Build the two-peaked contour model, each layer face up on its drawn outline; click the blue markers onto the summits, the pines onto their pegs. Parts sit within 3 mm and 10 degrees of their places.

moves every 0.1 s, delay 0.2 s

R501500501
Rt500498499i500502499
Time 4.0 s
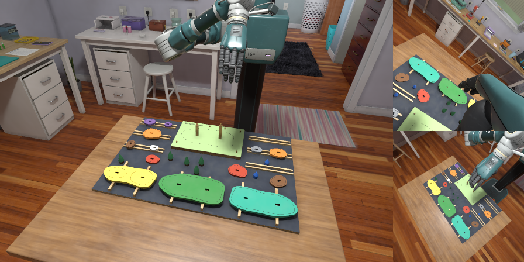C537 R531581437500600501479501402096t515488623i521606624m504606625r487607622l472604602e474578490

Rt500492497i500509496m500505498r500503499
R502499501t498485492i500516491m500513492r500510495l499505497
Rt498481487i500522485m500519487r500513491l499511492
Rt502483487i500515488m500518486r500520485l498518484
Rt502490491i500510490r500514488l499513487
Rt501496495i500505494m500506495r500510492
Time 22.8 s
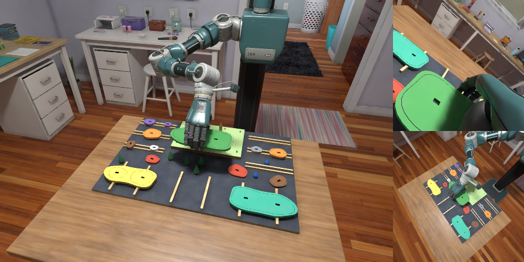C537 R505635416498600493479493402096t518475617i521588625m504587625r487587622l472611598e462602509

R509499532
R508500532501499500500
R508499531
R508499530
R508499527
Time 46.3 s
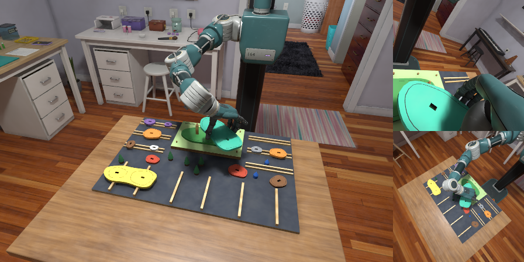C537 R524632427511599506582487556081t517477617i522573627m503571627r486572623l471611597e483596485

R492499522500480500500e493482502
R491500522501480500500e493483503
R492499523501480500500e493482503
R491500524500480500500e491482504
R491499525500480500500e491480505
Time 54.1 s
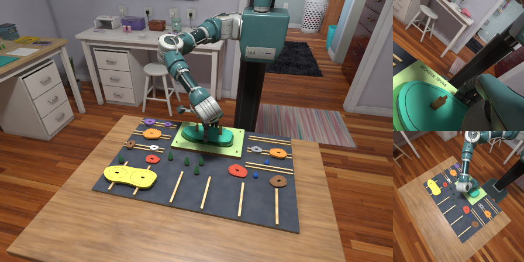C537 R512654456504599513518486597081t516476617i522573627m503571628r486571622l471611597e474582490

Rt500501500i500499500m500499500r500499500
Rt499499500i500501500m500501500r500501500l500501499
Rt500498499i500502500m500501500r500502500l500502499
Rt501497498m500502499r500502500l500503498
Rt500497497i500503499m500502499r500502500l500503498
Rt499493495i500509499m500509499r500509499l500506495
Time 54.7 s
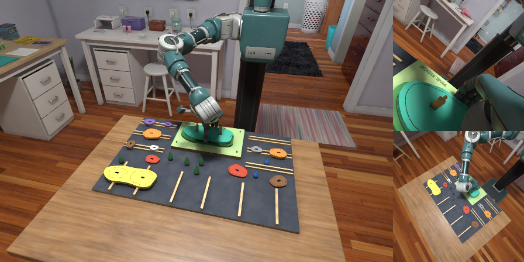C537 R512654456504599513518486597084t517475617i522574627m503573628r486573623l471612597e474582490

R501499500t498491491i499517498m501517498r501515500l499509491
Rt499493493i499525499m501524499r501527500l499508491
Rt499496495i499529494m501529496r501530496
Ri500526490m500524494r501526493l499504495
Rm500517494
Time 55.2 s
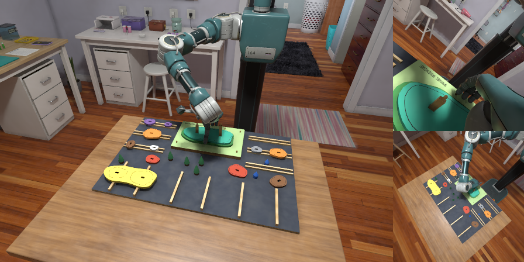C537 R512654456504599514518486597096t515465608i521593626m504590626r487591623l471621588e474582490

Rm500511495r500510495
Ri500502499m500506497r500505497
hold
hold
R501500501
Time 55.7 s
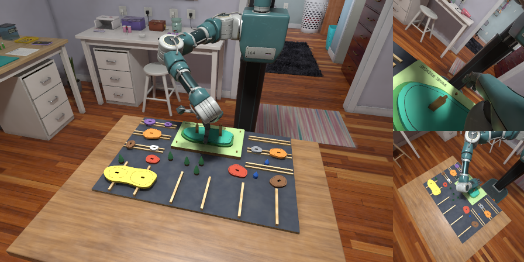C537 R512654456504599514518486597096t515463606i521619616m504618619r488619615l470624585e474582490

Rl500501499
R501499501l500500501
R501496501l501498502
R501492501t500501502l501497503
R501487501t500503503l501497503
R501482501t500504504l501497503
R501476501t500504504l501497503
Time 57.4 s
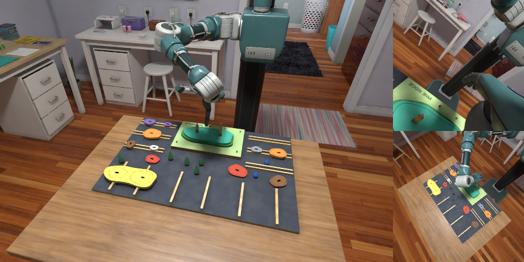C537 R512633456504599513518486597096t515475616i521618616m504619618r488620614l472615595e471571492

hold
R500499501500501500500t500503502i500496503m500495503r500495503l500496503
R499499499500502500500t500510505i500490506m500489506r500489507l500491507
R496500496500504501500t500512507i500488508m500487507r500487507l500489508
R492500493500506501500i500488506m500488504r500487504l500490506
R489499491499509500500i500489504m500489502r500488502l500492505
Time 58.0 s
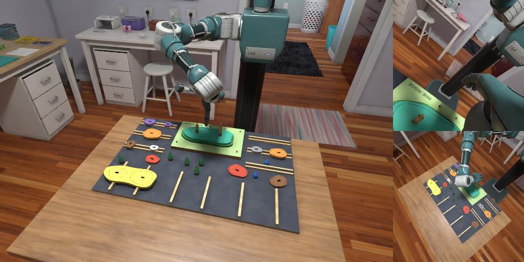C537 R512633456504599514519486597096t515479618i521614619m504614621r488615617l473609599e472571492

R486499489499513500500t500507502i500490502m500494501r500494500
R484499487499516500500t500510501m500494500r500495500
R484499486499518501500t500501500i500501500m500499500
R484498486499518501500t500508502i500494500m500494500
R485498487499519501500t500503501i499500500m500499500
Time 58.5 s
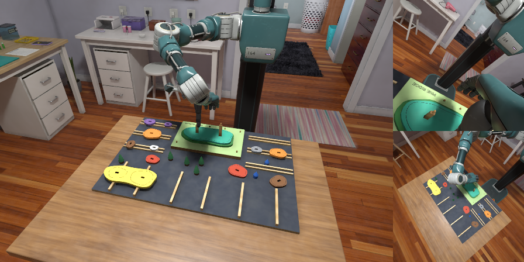C537 R506633451506599512534486593093t515491624i521597626m504600626r488599621l473596606e470572494

R486499487499519501500t500513501i500496500m500498500e497500504
R486499488499519501500t501518501i500495501m500497500e497500503
R487499489499519501500t500496499i500501500m500501500e496501505
R487500490499519501500t500492499i500503499m500501500e495503506
R487499489499519501500e496502505
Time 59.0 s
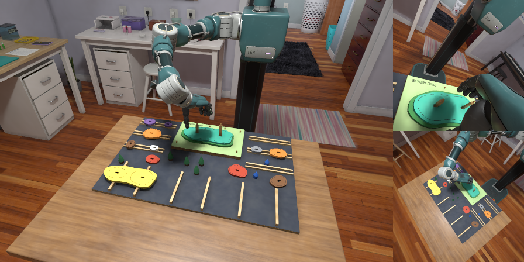C537 R497632443508599509565488575073t515506626i521593626m504595625r488597621l473596607e468573496

R488499489499519501500t500496499
R489499490499519501500
R489498491499519501500
R489498491499519501500
R489499490499519501500
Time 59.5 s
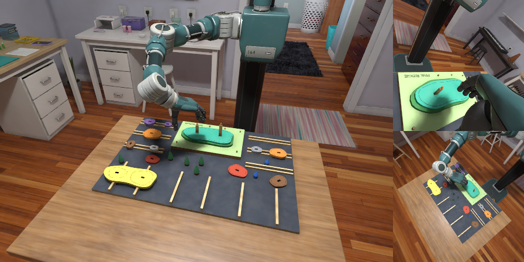C537 R490632437509599505587490548083t515498624i521596625m504596625r488597621l473596607e465574499

R489499490499519501500
R490499491499519501500e495498507
R490499491499519501500
R490498491500519501500
R490499491500519501500
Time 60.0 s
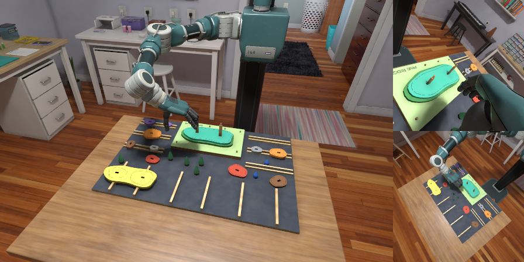C537 R484632431508600501598492517084t515497624i521596625m504596625r488597621l473596607e462574503

R490499491500519501500
R490499492499519501500
R490498491499519501500
R490498491499519501500e496495507
R491499490500519501500e497496506
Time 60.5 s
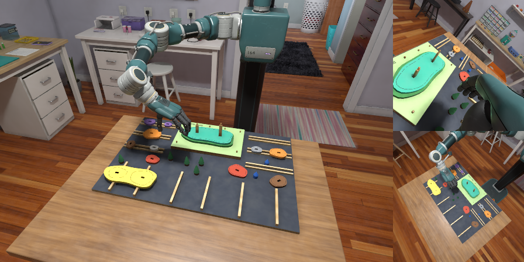C537 R478632426507600498598493483084t515497624i521596625m504596625r488597621l473596607e459574507

R490498491500519501500e496498506
R489498491500519501500e496499506
R489500491500519501500e497499505
R490499491500519501500e498496504
R490499491500519501500
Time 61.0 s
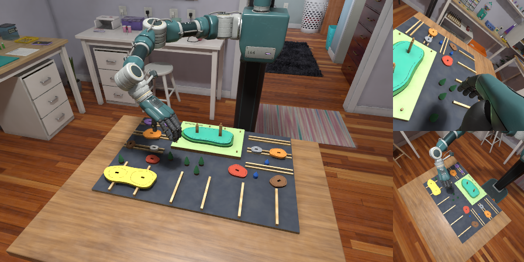C537 R472631421504600497587495451084t515497624i521596625m504596625r488597621l473596607e457572511

R490498491500519501500
R489498490500519501500
R489499490500519501500
R489499490500519500500
R489498490501519500500
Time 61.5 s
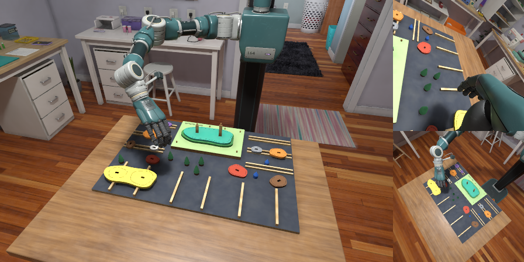C537 R465631416502600497565496424084t515497624i521596625m504596625r488597621l473596607e456569514

R489498489501519501500
R489499488500519501500e505491493
R488501488500519501500
R487502488501519501500
R487504488501519501500
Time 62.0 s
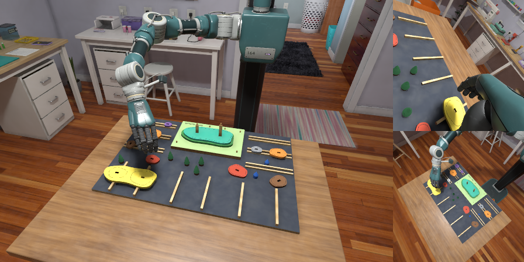C537 R459631410501600498539498408084t515497624i521596625m504596625r488597621l473596607e457566512

R486505488500520501500e506504488
R486509488500520500500e507509487
R485512488501519500500e509512485
R486515488501518500500e510514483
R488517489500517501500e510515483
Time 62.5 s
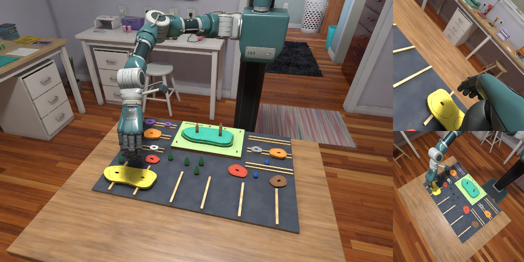C537 R452633404499600499506499400084t515497624i521596625m504596625r488597621l473596607e460565507

R490520490500514501500e512516482
R491520492e512519483
R492517493500503500500
R494514496
R497507499
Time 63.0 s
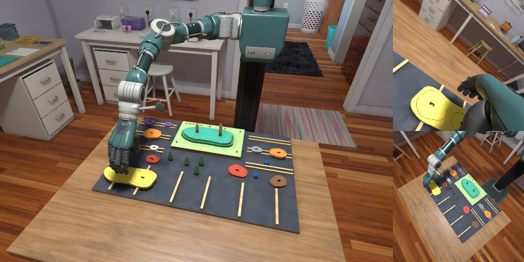C537 R444643397500600500477500403084t515497624i521596625m504596625r488597621l473596607e465572499

hold
hold
hold
R502499501
hold
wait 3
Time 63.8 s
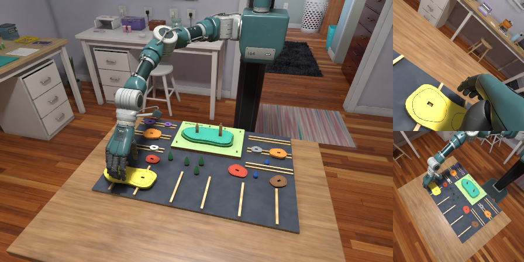C537 R442648396500600500476500403084t515497624i521596625m504596625r488597621l473596607e467576496

R502500502
R502501502
R502504502
R502506501
R502510501
R502513501
R502514502
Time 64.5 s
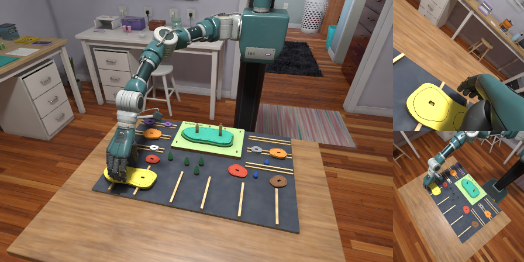C537 R442650396500600501476500403084t515497624i521596625m504596625r488597621l473596607e468577496

R502513502
R502511502
R502509501
R502505501
R501502501
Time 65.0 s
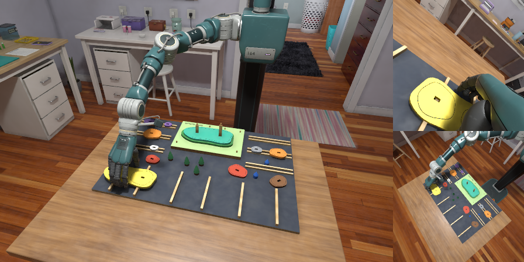C537 R443657396500600501476501403084t515497624i521596625m504596625r488597621l473596607e469582495

hold
hold
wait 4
R502498503
hold
hold
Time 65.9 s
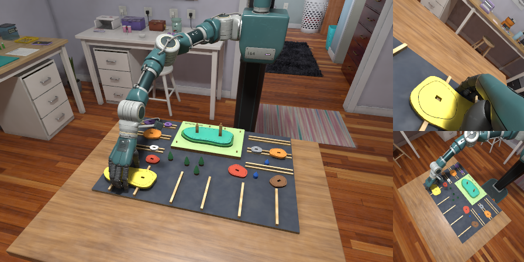C537 R442659396500600500476500403084t515497624i521596625m504596625r488597621l473596607e469584495

R501499501
hold
Rt500506500i500494500m500495500r500494500l500495502
Rt500511500i500488500m500489500r500488500l500489503
Rt500512500i500487500m500488500r500487500l500490502
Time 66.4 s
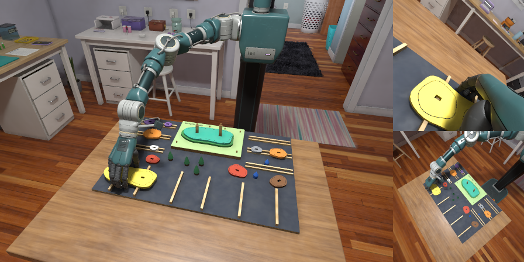C537 R442659396500600500476500403084t515497624i521596625m504596625r488597621l473596607e469583495

Rt500502500i500499500m500499500r500494500l500497500
Rt500507501i500499501m500502500r500499500
Rt500516500i500495500m500501499r500499500l499505498
Rt501520499i500491500m500497499r500497500
Rt500517499m500497500
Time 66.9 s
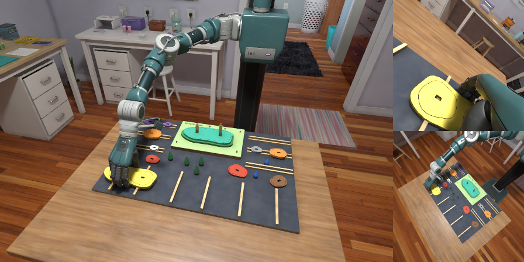C537 R442659396500600500476500403069t515504624i521588625m504588625r488587621l474583611e469583495

Rt500518499i500488500m500495500l499501498
hold
hold
R502498502
R502497502
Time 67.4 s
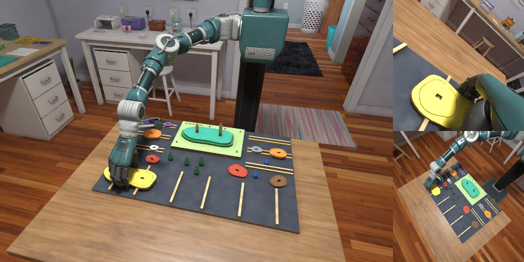C537 R442659396500600501476500403066t516507625i521588625m504587625r488588621l473584610e469583495

R502495502
R502494501
R502492501
R502491501
R501489502
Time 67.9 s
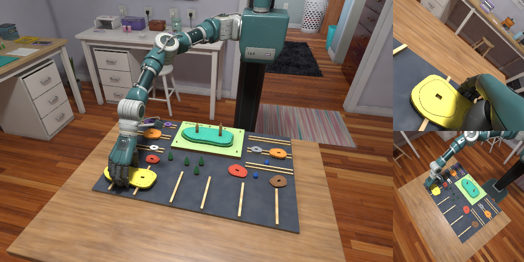C537 R442658396500600501476500403065t516507625i521587626m504587625r488588621l473584609e469583495

R502489502
R502488502
R502487502
R501486501e501493499
R502487501
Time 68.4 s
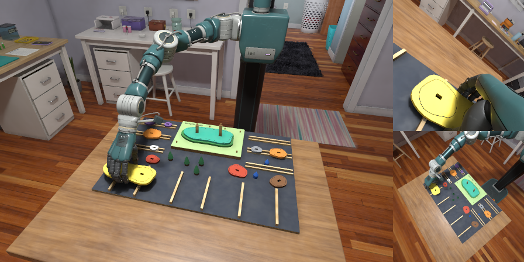C537 R442653396500600500476500403065t516507625i521587626m504587625r488588621l473584609e468580496

R502489501
R501491502
R501492502
R502493502
R502495502
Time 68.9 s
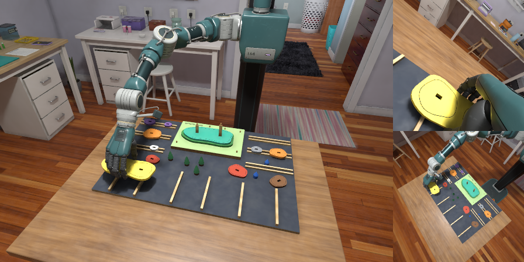C537 R442648396500600500476500403065t516507625i521587626m504587625r488588621l473584609e467576497

R502497502
hold
R502498501
R502498501t499519499
hold
hold
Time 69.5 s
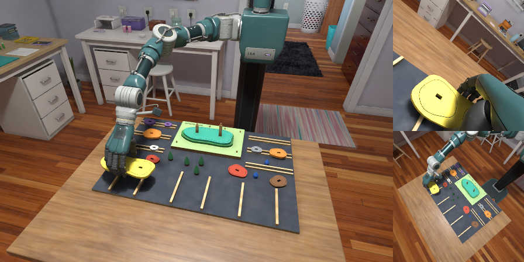C537 R442646396500600500476500403065t516507625i521587626m504587625r488588621l473584609e467575497

hold
R503497502
R504495503
R506492505
R508489507
R510486509
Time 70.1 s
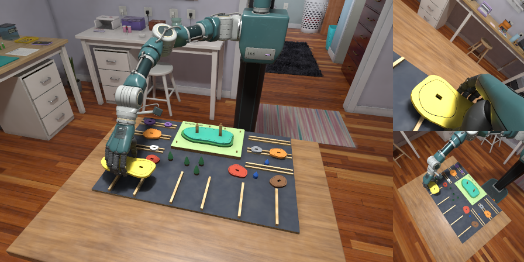C537 R443646396500600501476500403065t515507625i521587626m504587625r488588621l473584609e466574498

R513483511
R517481513e490487514
R521480516e488489518
R525482519e487492520
R529486522500499500500
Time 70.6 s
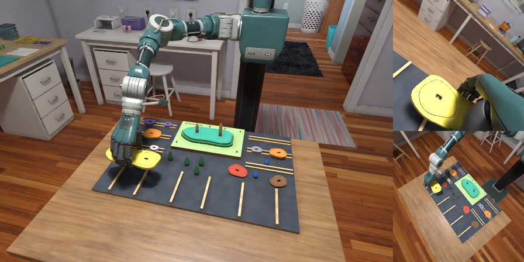C537 R448639400499600500476500403065t515507625i521587626m504587625r488588621l473584609e462567503

R531490524e488496520
R533495525e490499519
R533498525
R533500526501499500500
R532500526
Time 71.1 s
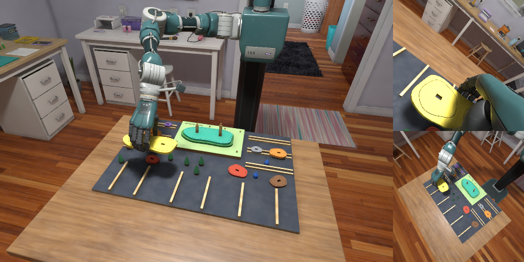C537 R462632411499600500477500403065t515507625i521587626m504587625r488588621l473584609e456563515

R533500526
R533500526
R533500526
R533500526e497497507
R533500525501499500500
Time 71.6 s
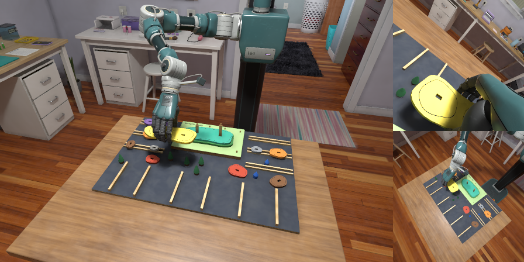C537 R478633424499600500478500403065t515507625i521587626m504587625r488588621l473584609e453562522

R533500525
R532501525
R532500525
R532500524
R531500523e502497497
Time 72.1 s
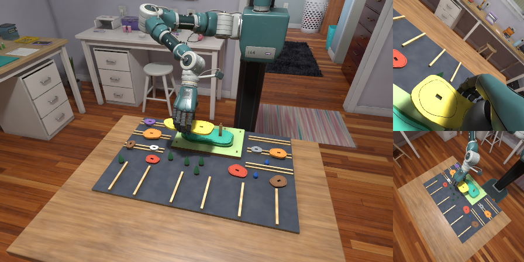C537 R494633437499600501478501402065t515507625i521587626m504587625r488588621l473584609e452561524

R528500521t501519499e502496496
R524500518e502498495
R521501515e502499494
R515505511
R510507508
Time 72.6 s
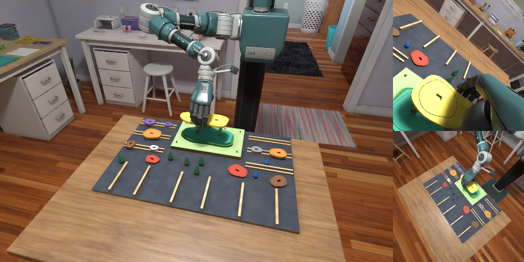C537 R509633448499600501478500402065t515507625i521587626m504587625r488588621l473584609e453561522

R505507504
R503505502
hold
hold
hold
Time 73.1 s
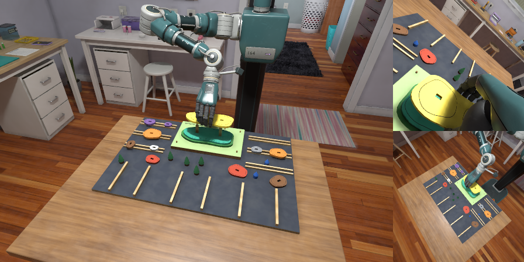C537 R513636451499600501478501402065t515507625i521587626m504587625r488588621l473584609e454562520

hold
hold
R500500500
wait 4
R501500500
R500501500499499500500
hold
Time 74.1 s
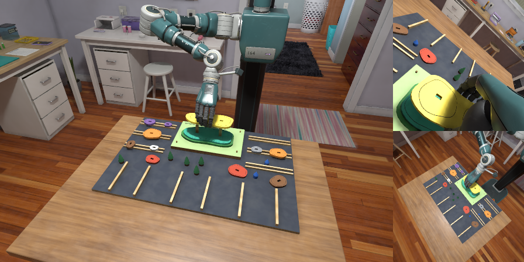C537 R513637451499600501478501402065t515507625i521587626m504587625r488588621l473584609e454562520

R500501501
R501502501
R501504501
R501504501
R501504500
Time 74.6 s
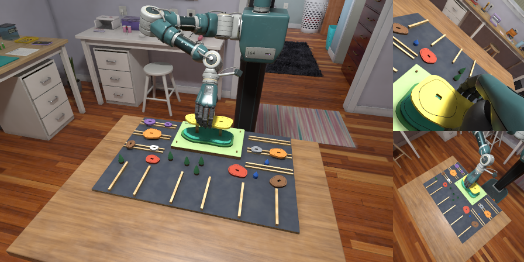C537 R512638451499600500479500402065t515507625i521587626m504587625r488588621l473584609e453563520

R501504500
R502503501
hold
hold
hold
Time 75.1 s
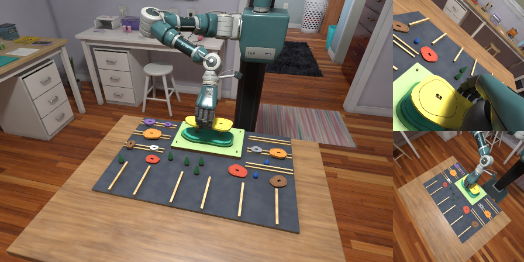C537 R513640451499600501479500402065t515507625i521587626m504587625r488588621l473584609e453564520

hold
R500499500500501499500
R500500500
R500501501501500500500
R501502501
R501502500t499519499
R501503500
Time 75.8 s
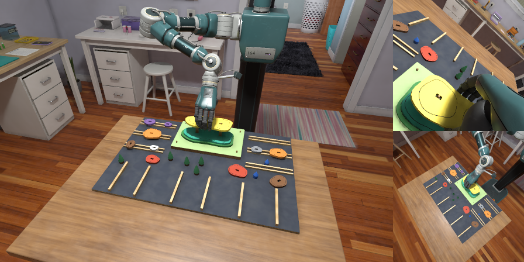C537 R512640451500600501479501402065t515507625i521587626m504587625r488588621l473584609e453564520

R501504501
R501505501
R501505501
R501505501
R501505501
